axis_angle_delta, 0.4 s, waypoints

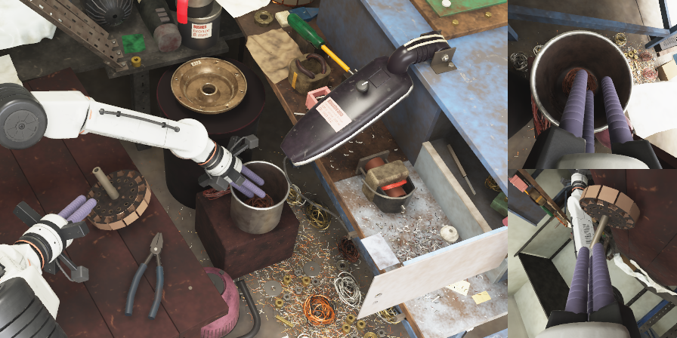R 521 103 550, 68 64 -35, -17 -33 -93, 9. L 941 197 288, 64 -28 -71, 7 -91 41, 28. Camera 408 -729 1723, 30 54 -79, 92 -39 9

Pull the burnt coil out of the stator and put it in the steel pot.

right position: 0.0 0.0 0.0; gripper: 0.0
left position: -1.3 0.6 3.0; rotation: -0.63 0.77 0.05 0.3
